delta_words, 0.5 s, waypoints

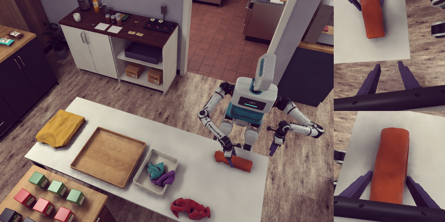R 531 1704 887, 39 91 -15, -36 0 -93, 100. L 786 1560 884, -10 97 -24, 35 26 90, 52. Base. Camera 1721, 0 77 64, 100 1 0

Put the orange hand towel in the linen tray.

R right 0 close 14
